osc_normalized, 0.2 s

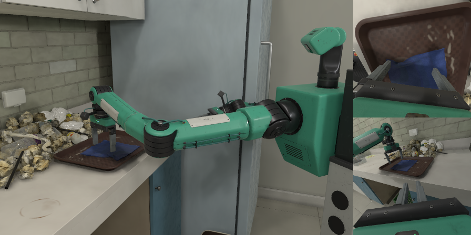R 473 322 104, 27 94 -23, 96 -27 0, 20. L 461 757 53, 1 1 -100, 92 38 2, 110. Camera -737 995 481, 87 -41 -25, -43 -90 0

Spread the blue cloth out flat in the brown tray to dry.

[0.000, 0.000, 0.000, 0.000, 0.000, 0.000, 0.64, -0.063, -0.018, 0.000, -0.014, -0.007, 0.215, -1.00]
